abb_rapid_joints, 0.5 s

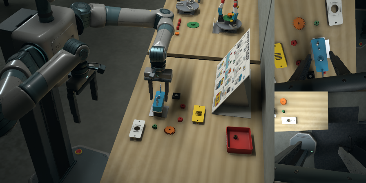R joints 114 63 -83 131 -62 104 -108, 396 -300 363, 0 0 -100, 0 -100 0, 128. L joints 76 37 -84 117 79 -93 0, 516 153 93, 1 0 -100, -98 -19 -1, 62. Torso joints 760. Base. Camera 1057 -1227 1333, -34 70 -63, 92 40 -5
T_ROB_R: MoveAbsJ [114.4,63.0,-82.8,130.7,-61.9,103.8,-108.0], vmax, fine, tool0;
T_ROB_R: g_MoveTo 128.0;
T_ROB_L: MoveAbsJ [76.1,36.9,-84.3,116.8,78.7,-92.8,0.3], vmax, fine, tool0;
T_ROB_L: g_MoveTo 62.4;
Set_torso [760.1];
Set_base [0.0,0.0,0.0];

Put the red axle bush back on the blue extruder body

T_ROB_R: MoveAbsJ [114.6,62.8,-82.7,130.6,-61.8,103.8,-107.8], vmax, fine, tool0;
T_ROB_L: MoveAbsJ [83.2,43.7,-80.7,120.8,87.9,-97.0,-2.2], vmax, fine, tool0;
T_ROB_L: g_MoveTo 42.4;
Set_torso [758.9];
